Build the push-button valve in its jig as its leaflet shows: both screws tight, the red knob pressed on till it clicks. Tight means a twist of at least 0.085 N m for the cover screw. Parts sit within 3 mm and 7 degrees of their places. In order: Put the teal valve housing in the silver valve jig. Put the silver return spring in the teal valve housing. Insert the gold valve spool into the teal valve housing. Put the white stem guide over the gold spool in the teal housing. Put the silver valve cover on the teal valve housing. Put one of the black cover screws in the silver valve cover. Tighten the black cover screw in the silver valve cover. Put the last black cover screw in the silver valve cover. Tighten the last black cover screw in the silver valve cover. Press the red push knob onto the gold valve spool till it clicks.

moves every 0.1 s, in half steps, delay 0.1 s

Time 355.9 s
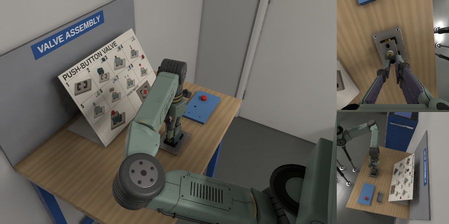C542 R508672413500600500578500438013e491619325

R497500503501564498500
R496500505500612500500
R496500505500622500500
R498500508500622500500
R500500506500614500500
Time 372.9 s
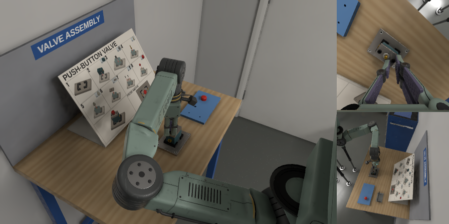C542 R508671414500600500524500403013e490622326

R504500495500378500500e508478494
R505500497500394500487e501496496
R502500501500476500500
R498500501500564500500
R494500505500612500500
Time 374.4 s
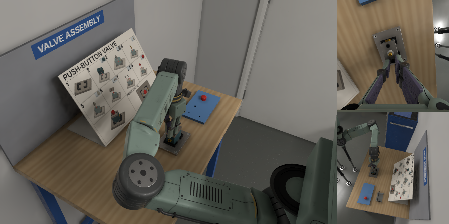C542 R508672413500600499579500438012e491619325

R497500503500564500500
R496500505501612498500
R496500507501622498500
R498500508502624501500
R500500506502604501514e495518509
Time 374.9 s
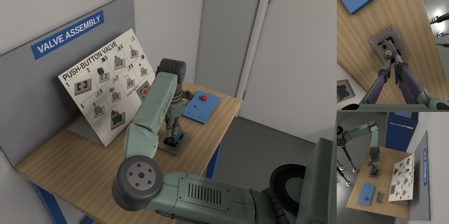C542 R508671413500600499544499410008e490624326

R501500502500524500504
R501500496500438500500
R502500492500390500500
R502500492500378500500
R504500495500378500500
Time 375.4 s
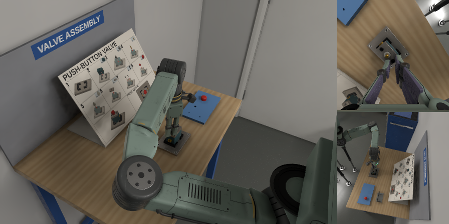C542 R508671413500600500544500410012e490622326

R503500497500392500488e506484493
R502498501500474500500e494520500
R497500503500564500500
R496500505500612500500
R496500505500620500500
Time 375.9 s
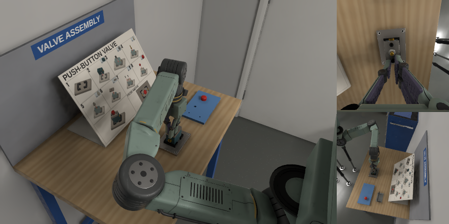C542 R508671413500600500578500437008e490622325

R498500506501622498500e493522508
R498500506501604498514e501498504
R499500502500524500505
R501500496500438500500
R502500494500388500500
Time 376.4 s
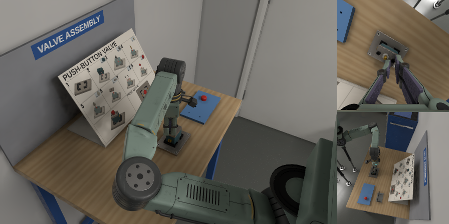C542 R508671414500600499507499400014e490624327

R504500493500378500500
R504500495500376500500e510470488
R505500497502394501487e502494494
R500500500500476500500
R498500501500564500500
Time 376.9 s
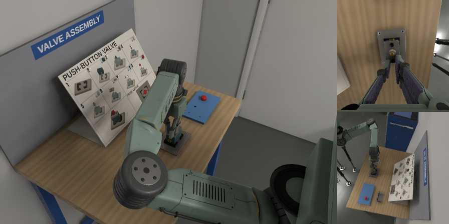C542 R509671413500600500588500453010e492618324

R494500505500612500500
R496500505500620500500
R498500506500620500500
R498500506500614500500e498508508
R499500504500574500500e504486501
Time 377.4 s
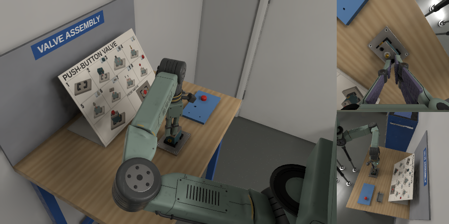C542 R508671414500600500525500403008e489626327

R499500502500528500500
hold
hold
R501500498500452500514
R502500494500402500505
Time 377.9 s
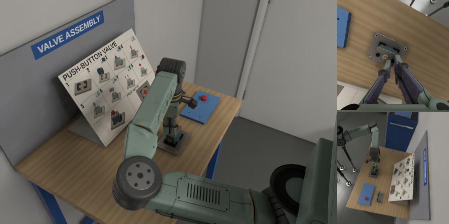C542 R508671414500600500491500400008e490625327

R502500492500380500500
R504500495500380500500
R504500495500378500500e507480492
R503500497500394500487e502496494
R500500500500474500500
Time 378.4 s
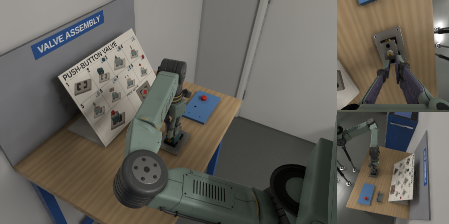C542 R508671413500600500578500438013e492617324

R498500501500564500500
R496500505500612500500
R496500505500620500500
R498500506500624500500
R498500506500606500514e493522508
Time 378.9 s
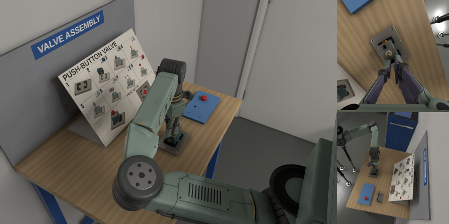C542 R508671413500600500545500411008e490624326

R499500502500524500504
R501500496500436500500e508470488
R502500492500388500500
R504498495500378500500
R504500495501380498500
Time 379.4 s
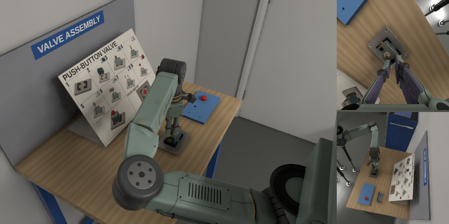C542 R508671413500600499545500411012e490621326

R503500497502394501488e504488493
R501500498502476501500e491526502
R499500504500564500500
R496500505500610500500
R496500507500622500500
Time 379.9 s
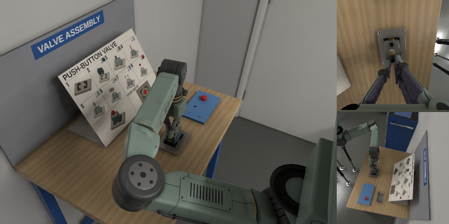C542 R508671413500600500571500430008e490624326

R498500508500624500500e495520511
R500500506500604500514e500498506
R501500502500524500505
R501500496500436500500
R502500494500388500500
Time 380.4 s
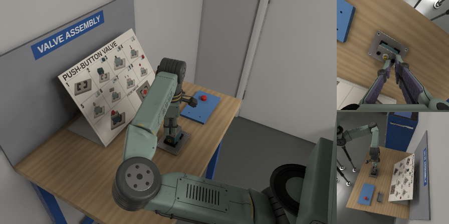C542 R508671414500600500507500400013e489625327

R502498492500378500500
R504500495500378500500
R503500497500394500478e504490493
R501500498500476500500
R498500501501564498500
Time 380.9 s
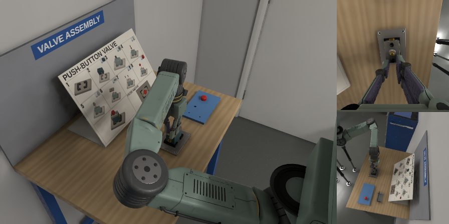C542 R508671413500600500588500453013e492617324

R496500505500610500500
R496500505500620500500
R498500506500620500500
R498500506500606500514e498504506
R499500502500524500504
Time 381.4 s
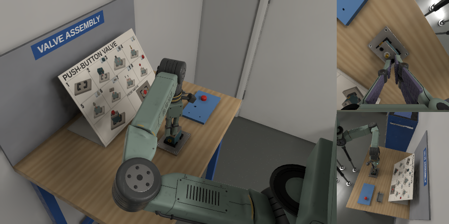C542 R508671414500600500524500403008e489626327

R501500496500438500500
R502500494500388500500e513460485
R504500495500380500500
R504498495500378500500e512468489
R504500495502394501488e502496492
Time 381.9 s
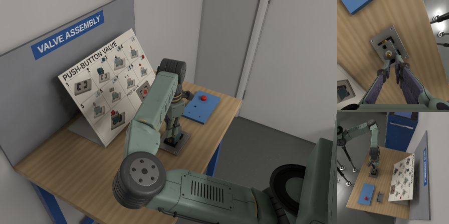C542 R508671413500600499562500422012e492618325

R501500498502476501500
R497500503500564500500
R496500505498612499500
R496500505500620500500
R498500506500620500500
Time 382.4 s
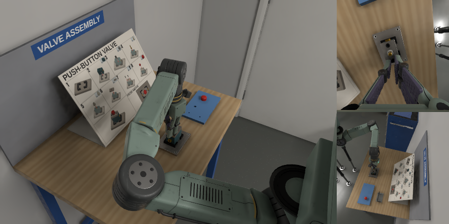C542 R508671413500600500562500422008e490622325

R498500506500614500500e493524510
R501500504500574500500
R499500502
hold
hold
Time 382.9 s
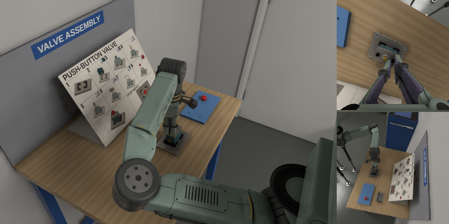C542 R508671414500600500492500400008e489627328

R501500498500452500514e506478493
R501500496500404500505
R502500492500382500500
R504500493500378500500
R504500495500376500500
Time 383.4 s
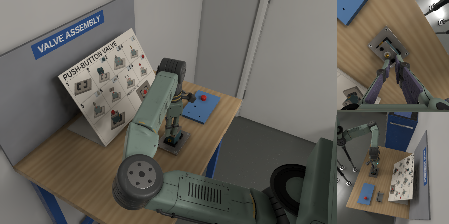C542 R508671414500600500544500410013e490622326

R505498497500396500487e502492494
R501500498500476500500e489530501
R497502503501566498500
R494502505500612500500
R496502507500622500500
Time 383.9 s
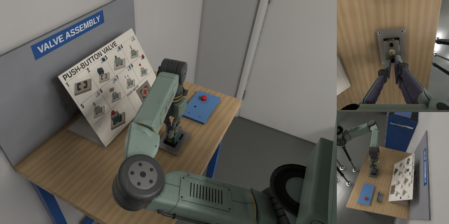C542 R508671413500600500571499430008e490624326

R498502508500624500500e495518509
R498502508500614500500e500500506
R499500504500574500500e502494501
R499500502500528500500
hold
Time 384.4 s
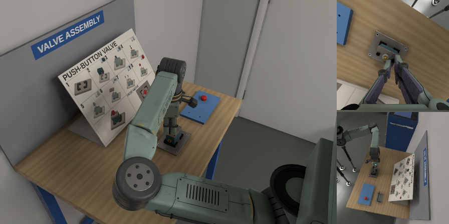C542 R508671414500600500494500400008e489626327

hold
R501500498500460500514
R501502496500420500505
R502502494500400500500
R502502494502400501500
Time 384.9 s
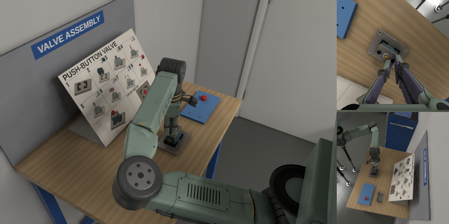C542 R508671414500600499518499402013e490624327

R502502494502402501500
R503500497500408500487
R502498499501442498500
R502500501500476500500
R500500500500496500500
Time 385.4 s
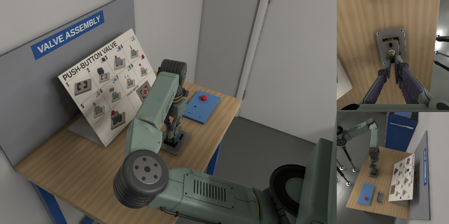C542 R508672413500600500582500443009e492616324

hold
hold
R500500500500504500500
R500500500500522500500
R499500502500538500500
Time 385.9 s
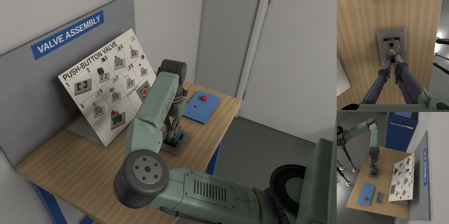C542 R508672413500600500583500444008e492616324

R499500502500530500500
R500500500500512500500
R500500500
hold
R500500500500504500500
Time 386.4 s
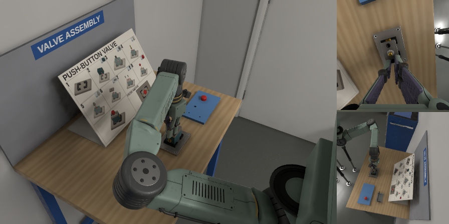C542 R508672413500600500572500430008e492618324

R500500500500516500500
R499500502500528500500
R499500502500522500500
R500500500
hold
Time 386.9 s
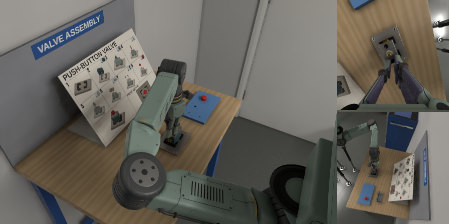C542 R508672413500600500562500421008e491619325

hold
R500500500500516500500
R499500502500530500500
R499500502500524500500
R500500500500510500500
hold
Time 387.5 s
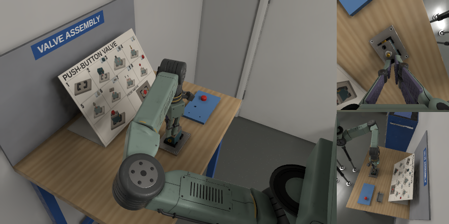C542 R508672413500600500551500414008e491621325

hold
R500500500500500500514
R500500500501500498507
hold
hold
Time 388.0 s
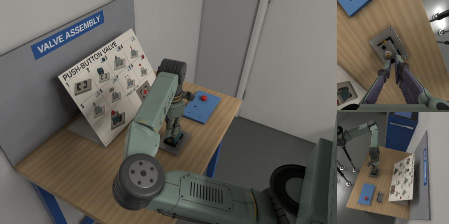C542 R508672413500600500550500413013e491621325

hold
hold
R500478500
R504456507499498502525
R521454535499492502500
R539464567500484500500
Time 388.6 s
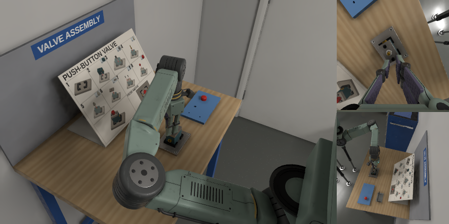C542 R508667414500600500550500413016e491619326

R551478590500480500500
R556488595500478500500
R555496597500478500500
R556500600502478501500
R555504597502478501500
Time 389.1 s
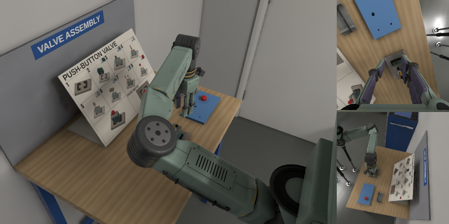C542 R520662435500600499564499423040e497613349

R556508600502478501500
R556514600502478501500
R555520597502478501500
R552526594502478501500
R552534592502478501500
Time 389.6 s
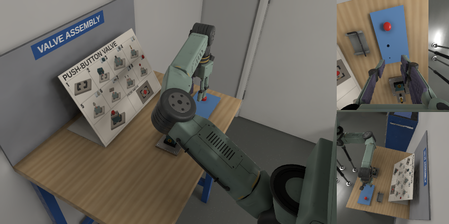C542 R535664461500600499578499438040e510614375

R544546579502480501500
R535554564502482501500
R520552539502486501500
R508544517502492501500
R499526504
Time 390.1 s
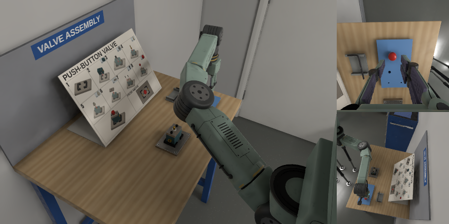C542 R545675479500600499587499452040e523622392

hold
R500502500502500501500
R500500500
hold
R500502500
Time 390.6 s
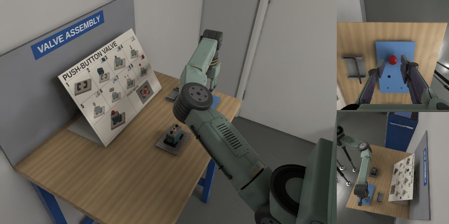C542 R545678480500600500588500453040e522623392

R499510502
R499520502
R499526502
R500526500
R500516500
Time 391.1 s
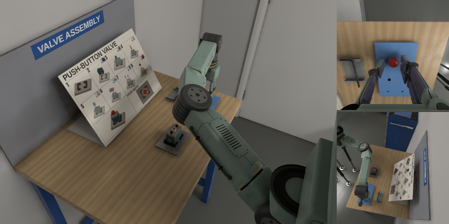C542 R545682480500600500588500453040e522625393

hold
hold
R500500500500500500460
hold
hold
hold
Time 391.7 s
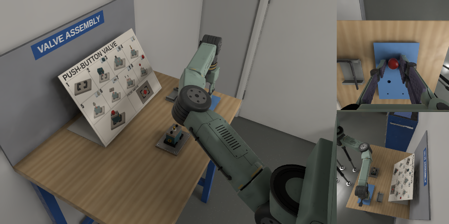C542 R545684480500600500588500453031e522626393

hold
hold
hold
hold
hold
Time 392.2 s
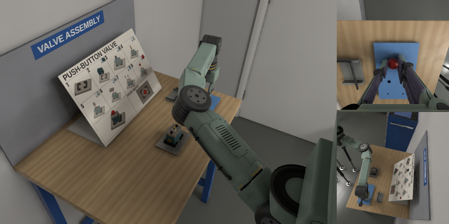C542 R545684480500600500588500453024e522626393

hold
R500478500
R499454496
R491434481
R478428462
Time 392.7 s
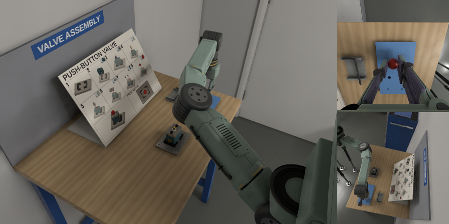C542 R545678479500600500588500453024e522624392

R465432442
R458444423
R452458413
R451470411e442486419
R450478408e440502418
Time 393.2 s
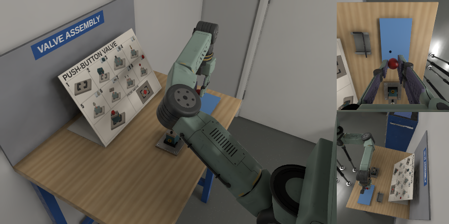C542 R535663462500600501588501453024e512614377

R446486405e444506413
R446492405
R447496403
R448500406
R448506408
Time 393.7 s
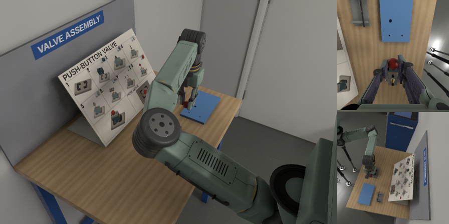C542 R522660437500600501588501453024e499613353

R450514415
R459520428
R474526453
R488528476
R496520493
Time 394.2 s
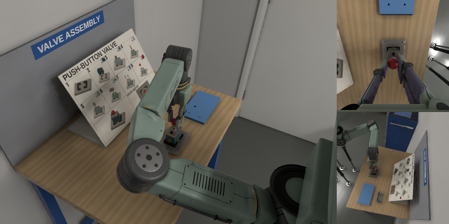C542 R512664419500600500588500453024e493616332

hold
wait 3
R500502500
R500506500
R500508500
R500508500
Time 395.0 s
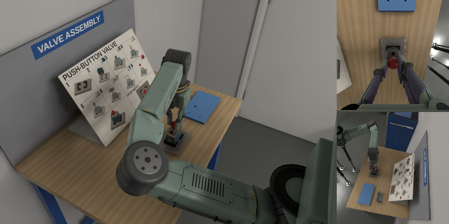C542 R511667419500600500588500453024e492617331

R500506500
R500506500
R500506500
R500508500
R500508500
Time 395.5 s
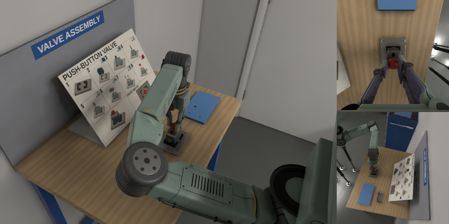C542 R512669419500600500588500453024e492618331

R500506500
R500508500
R500510500
R500514500
R498516499
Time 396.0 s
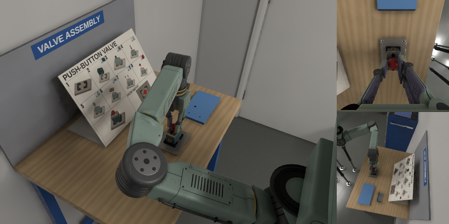C542 R512669419500600500588500453024e492619331

R498500499
hold
R500502500
hold
hold
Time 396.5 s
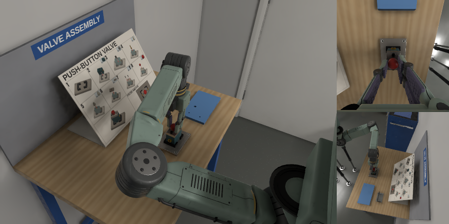C542 R512669419500600500588500453024e492619331

hold
R500498500
R500496500
hold
R500496500
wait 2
R500498500
R500502500500500500515
R500502500500500500514
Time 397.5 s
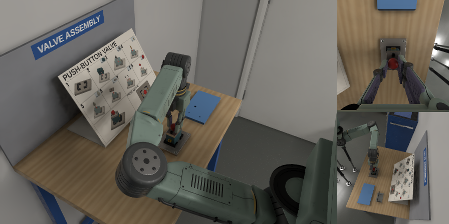C542 R512669419500600500588500453024e492618331

hold
hold
R500498500
R500480500
R500460500
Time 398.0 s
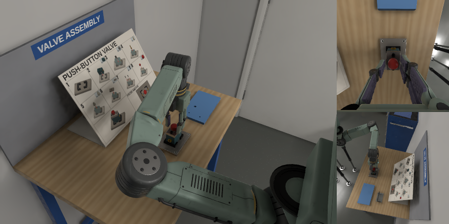C542 R512669419500600500588500453038e492618331

R500436500
R500422500500500500522
R500414500
R500420500
R500434500
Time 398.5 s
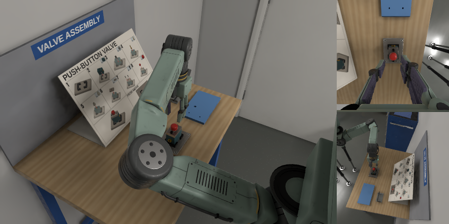C542 R511653419500600500588500453042e495611332

R500452500
R500474500
hold
hold
R500502500
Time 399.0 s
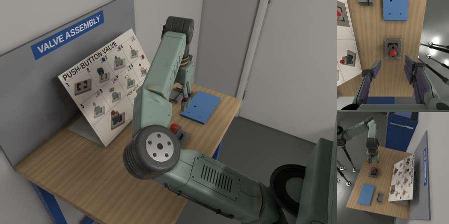C542 R512642419500600500588500453060e497607333

hold
hold
hold
hold
hold
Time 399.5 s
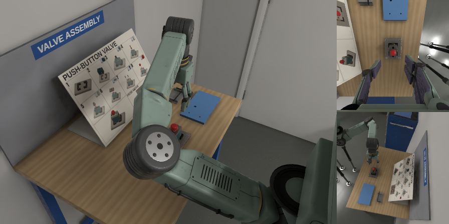C542 R512642419500600500588500453060e497607333

hold
hold
hold
hold
hold
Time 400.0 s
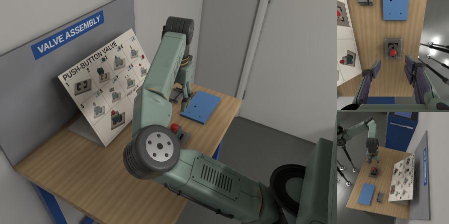C542 R512642419500600500588500453060e497607333

done
